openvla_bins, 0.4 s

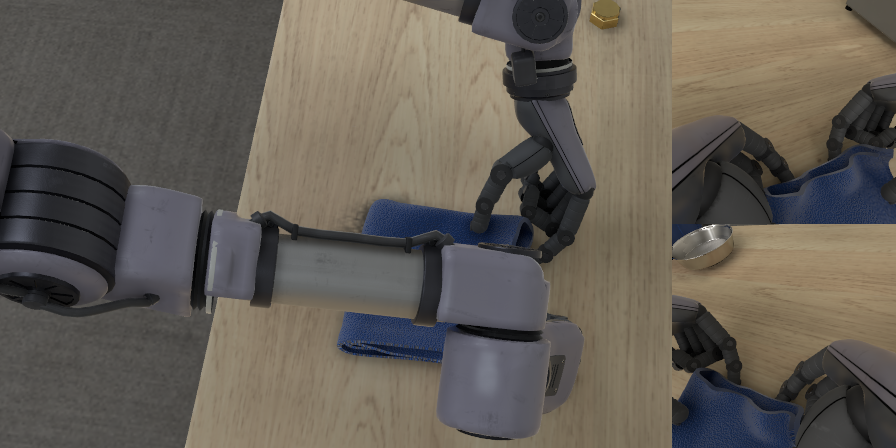R 144 87 997, -33 -14 93, 92 18 35, 26, tips 15 18 124, 23 75 125, 5 43 74, -11 40 65, -27 38 59. L 161 12 1045, -53 78 34, -85 -52 -13, 26, tips 15 -18 124, 23 -75 126, 5 -43 74, -11 -40 66, -27 -37 59. Base. Camera 918, -2 -54 -84

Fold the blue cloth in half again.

134 128 129 131 140 121 65 128 128 128 128 128 128 128 128 128 128 128 128 128 128 128 133 130 127 121 138 121 64 128 128 128 128 128 128 128 128 128 128 128 128 128 128 128 128 128 128
